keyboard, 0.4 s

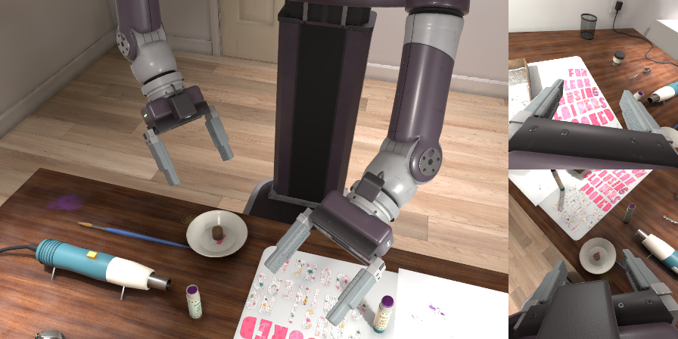R -90 485 567, 41 75 -53, -79 0 -61, 94. L 63 485 332, -65 45 -61, -68 0 73, 94. Camera 634, 0 66 75, 100 0 0

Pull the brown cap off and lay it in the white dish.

esc
